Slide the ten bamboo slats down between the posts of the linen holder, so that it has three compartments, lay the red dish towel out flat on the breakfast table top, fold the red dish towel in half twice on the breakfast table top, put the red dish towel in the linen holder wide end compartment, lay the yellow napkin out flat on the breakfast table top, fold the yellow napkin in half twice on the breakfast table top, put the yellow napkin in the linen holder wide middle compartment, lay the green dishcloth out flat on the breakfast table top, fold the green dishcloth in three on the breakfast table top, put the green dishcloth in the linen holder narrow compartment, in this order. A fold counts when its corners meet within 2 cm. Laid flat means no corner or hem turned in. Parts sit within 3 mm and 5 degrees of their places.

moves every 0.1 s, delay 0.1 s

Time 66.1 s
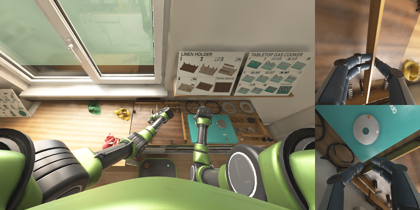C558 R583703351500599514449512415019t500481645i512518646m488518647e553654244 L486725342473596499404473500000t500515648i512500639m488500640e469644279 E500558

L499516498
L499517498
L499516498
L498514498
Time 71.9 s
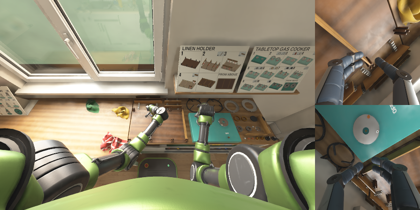C558 R583693351500599514449512415019t500481645i512518646m488518647e553653245 L481709362474593527435462566027t500526646i512482647m488482647e458650266 E500558

Re501522506 Le499523499
R499500499e501518505 L499500499e499519499
Re501513504 Le500514500
hold
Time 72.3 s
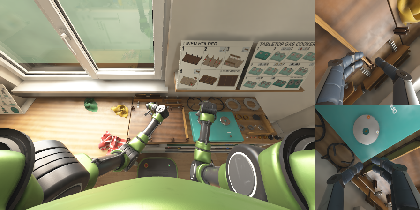C558 R583686351500599514449512415019t500481645i512518646m488518647e554654247 L481702362474593527435462566027t500526646i512482647m488482647e457651265 E500558

hold
hold
hold
L498501502500504500500
L497502506501507500500
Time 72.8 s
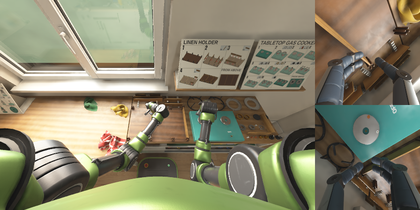C558 R583685351500599514449512415019t500481645i512518646m488518647e554654247 L481700362474593527435462566027t500526646i512482647m488482647e457651265 E500558

L494503512502512501500
L493503516503516501500
L491502520503519501500
L491502521503521501500
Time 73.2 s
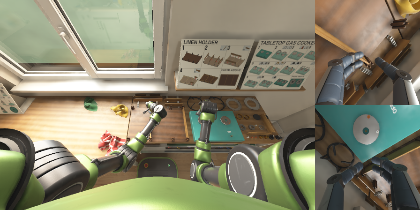C558 R583685351500599514449512415019t500481645i512518646m488518647e554654247 L480701366477592532445461573027t500526646i512482647m488482647e455652264 E500558

L491502522503521501500
L492503522503521501500
L492503523504521500500
L492503523504521501500
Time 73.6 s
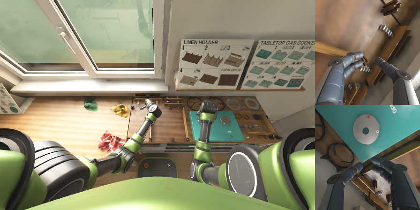C558 R583685351500599514449512415019t500481645i512518646m488518647e554654247 L477702374484591539463458583027t500526646i512482647m488482647e452652262 E500558

L493504522503522501500
L493503522503521501500
L492504523503521501500
L491504524504520500500
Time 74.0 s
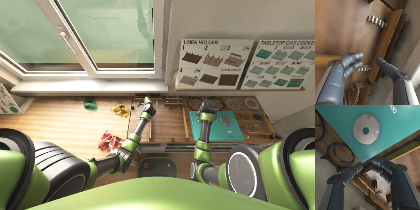C558 R583685351500599514449512415019t500481645i512518646m488518647e554654247 L475704381492590544484456588027t500526646i512482647m488482647e450653261 E500558

L493510529503516500500
L496515532503511500500
L500517531
L502516525
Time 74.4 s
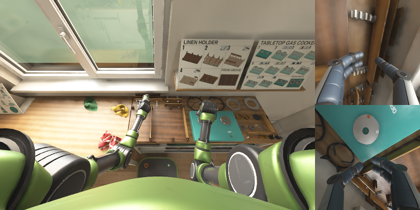C558 R583685351500599514449512415019t500481645i512518646m488518647e554654247 L474707391500588547499453588027t500526646i512482647m488482647e450652266 E500558

L502511515
L501505507
hold
hold
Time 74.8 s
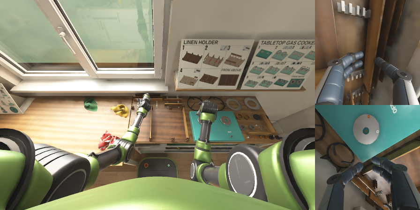C558 R583685351500599514449512415019t500481645i512518646m488518647e554654247 L474711396500588548500452588027t500526646i512482647m488482647e451650273 E500558

hold
hold
L499501502
L499503505
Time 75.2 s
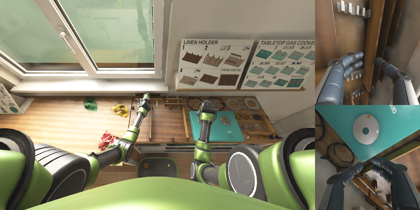C558 R583685351500599514449512415019t500481645i512518646m488518647e554654247 L474711396500588548500452588027t500526646i512482647m488482647e451650273 E500558

L499505508
L499507508
L500508508
L500510507
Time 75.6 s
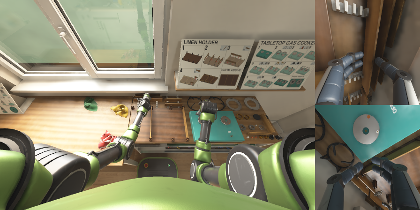C558 R583685351500599514449512415019t500481645i512518646m488518647e554654247 L474713399500588548500452588027t500526646i512482647m488482647e452649276 E500558

L500511504
L500512502
L500511499
L500510498
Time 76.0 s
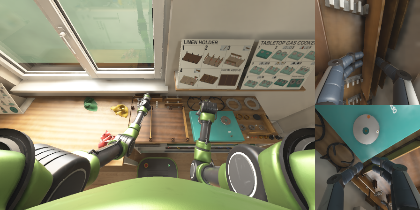C558 R583685351500599514449512415019t500481645i512518646m488518647e554654247 L474716400500588548500452588027t500526646i512482647m488482647e452648279 E500558

hold
hold
hold
hold
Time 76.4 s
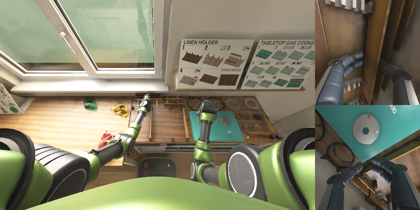C558 R583685351500599514449512415019t500481645i512518646m488518647e554654247 L474719400500588548500452588027t500526646i512482647m488482647e453647280 E500558

hold
Lt500486500i500518494m500518494
Li500520492m500520492
Li500519491m500519491
Lt500492499i500512492m500512492
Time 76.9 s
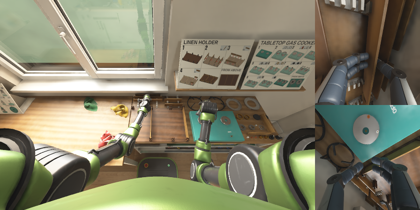C558 R583685351500599514449512415019t500481645i512518646m488518647e554654247 L475718400500588548500452588002t500517647i512497642m488497641e453647280 E500558

Lt500489496i500514490m500514490
Lt500484494i500517488m500517488
Lt500480492i500517488m500516488
Lt500476489i500516488m500516488
Lt500473487i500516488m500516488
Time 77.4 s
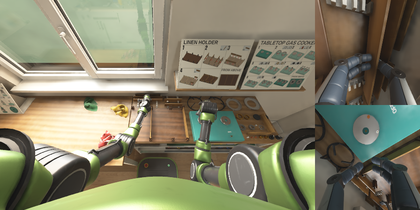C558 R583685351500599514449512415019t500481645i512518646m488518647e554654247 L474719400500588547500453588000t500518647i512501638m488501638e453647280 E500558

Lt500472486i500516488m500516488
hold
hold
L500496500
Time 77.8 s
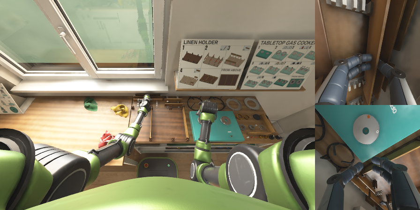C558 R583685351500599514449512415019t500481645i512518646m488518647e554654247 L475719400500588547500453588000t500517647i512501638m488502637e453647280 E500558

L500493500
L499489499
L499486499
L499485499
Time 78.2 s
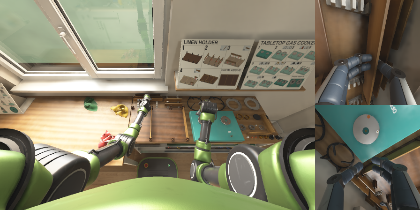C558 R583685351500599514449512415019t500481645i512518646m488518647e554654247 L475717400500588548500452588000t500517647i512501637m488502637e453647279 E500558

L499485498
L499485497
L499485494
L499483490
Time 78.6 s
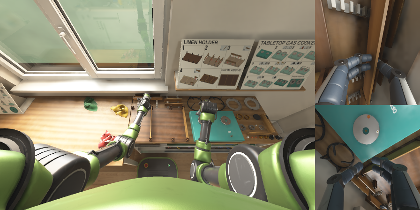C558 R583685351500599514449512415019t500481645i512518646m488518647e554654247 L474713400500588548500452588000t500516647i512502637m488502637e452648277 E500558

L499482486
L499480483
L499479480
L499479479
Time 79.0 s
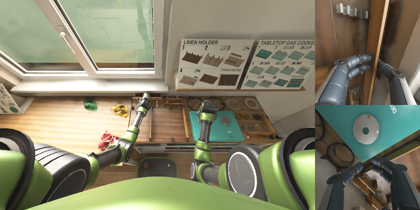C558 R583685351500599514449512415019t500481645i512518646m488518647e554654247 L474707396500588548500452588000t500516647i512502637m488502637e451650272 E500558

L498480479
L498483482
L499488485
L500493490
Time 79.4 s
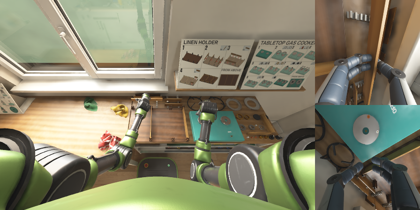C558 R583685351500599514449512415019t500481645i512518646m488518647e554654247 L474701390500588548500452588000t500516647i512502637m488502637e449652266 E500558

L500496494
hold
hold
hold
L497499494499497500500
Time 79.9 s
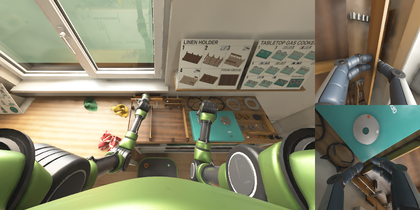C558 R583685351500599514449512415019t500481645i512518646m488518647e554654247 L474700388500588548500452588000t500516647i512502637m488502637e449652263 E500558

L494499490498493499500
L490498484496488499500
L486497479495483499500
L484496476494480498500
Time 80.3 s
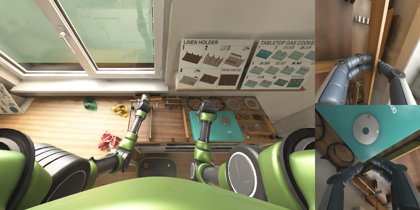C558 R583685351500599514449512415019t500481645i512518646m488518647e554654247 L472700385497589545493455589000t500516647i512502637m488502637e449653262 E500558

L483495474494479498500
L483496474494478498500
L483497475494478499500
L483499475494478499500
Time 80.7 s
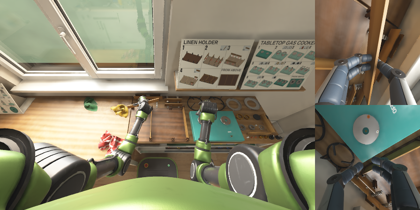C558 R583685351500599514449512415019t500481645i512518646m488518647e554654247 L467699377490592538472461588000t500516647i512502637m488502637e448653259 E500558

R500499499 L483499475494478499500
L483499475495478499500
L484499476496478499500
L485499477497478499500
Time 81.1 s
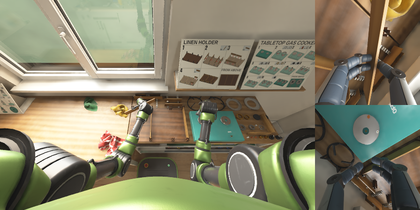C558 R583685351500599514449512415019t500481645i512518646m488518647e554654247 L461699369483594529451466580000t500516647i512502637m488502637e448653258 E500558

L485500478498478500500
L485500479499478500500
L484501480499477500500
L485502480499477500500
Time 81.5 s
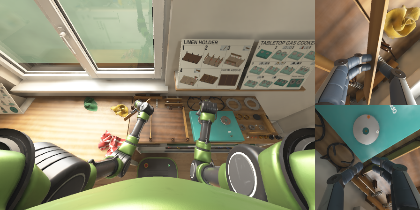C558 R583685351500599514449512415019t500481645i512518646m488518647e554654247 L456699362478595523433468567000t500516647i512502637m488502637e448653258 E500558

L485502480499477500500
L486502480500478501500
L485500480500478501500
L485501480500478501500
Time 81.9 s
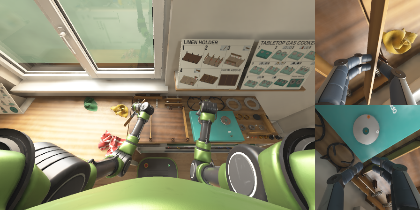C558 R583685351500599514449512415019t500481645i512518646m488518647e554654247 L452700356473595516418469548000t500516647i512502637m488502637e449653258 E500558

L484502479499477500500
L483503479499477500500
L482503479499477500500
L482502479500478500500
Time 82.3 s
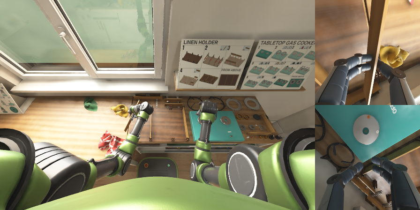C558 R583685351500599514449512415019t500481645i512518646m488518647e554654247 L447701350470595509409469527000t500516647i512502637m488502637e449653259 E500558

L483502479500478500500
L486504482500481501500
L490506486499485501500
L494505492
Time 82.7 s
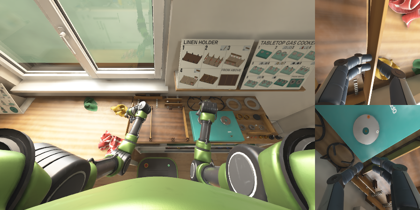C558 R583685351500599514449512415019t500481645i512518646m488518647e554654247 L442702344469595502405469508000t500516647i512502637m488502637e448653259 E500558

hold
L499501498500498500500
hold
hold
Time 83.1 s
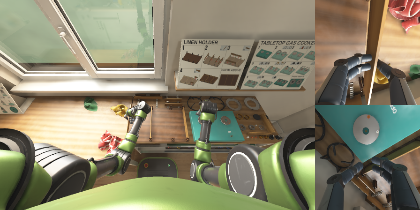C558 R583685351500599514449512415019t500481645i512518646m488518647e554654247 L441703342468595499405468500000t500516647i512502637m488502637e448653260 E500558

hold
L500500500
L500501500
L500501500501501501500
L500501500
L500503499
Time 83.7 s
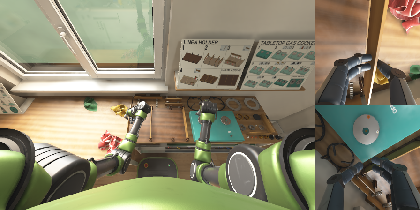C558 R583685351500599514449512415019t500481645i512518646m488518647e554654247 L441704342468595499405468500000t500516647i512502637m488502637e448653260 E500558

L500505498500500500500
L500507497
L500507498
L500507499
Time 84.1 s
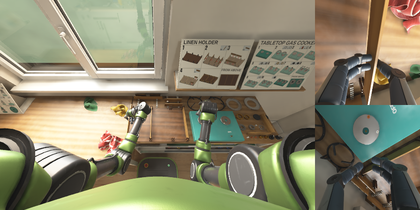C558 R583685351500599514449512415019t500481645i512518646m488518647e554654247 L441705342467595500405467500000t500516647i512502637m488502637e448653260 E500558

L500506500
L500504500
hold
hold
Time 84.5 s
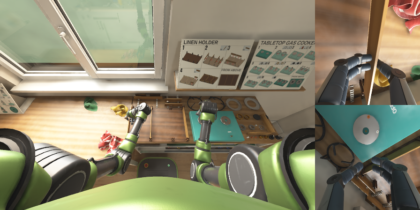C558 R583685351500599514449512415019t500481645i512518646m488518647e554654247 L441707342467595500405467500000t500516647i512502637m488502637e448653260 E500558

L500500499
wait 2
L499502499
L499506499
L500511499
